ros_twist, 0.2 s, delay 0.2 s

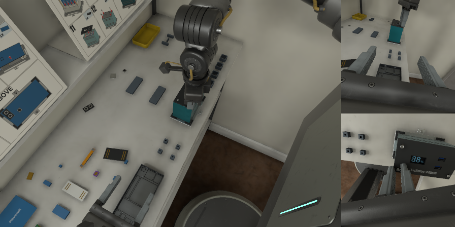R 402 -174 969, 0 0 -100, 48 -88 0, 12. L 382 135 983, 12 -98 -14, -99 -12 0, 84. Base. Camera 239 205 1585, 27 -43 -86, -83 -56 2

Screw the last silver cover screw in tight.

right_twist: {linear: {x: -0.004, y: 0.000, z: -0.001}, angular: {x: -0.02, y: -0.01, z: 0.01}}
right_gripper: {position: 0.012}
left_twist: {linear: {x: 0.000, y: 0.000, z: 0.000}, angular: {x: 0.00, y: 0.00, z: 0.00}}
left_gripper: {position: 0.084}
cmd_vel: {linear: {x: 0.000, y: 0.000}, angular: {z: 0.00}}
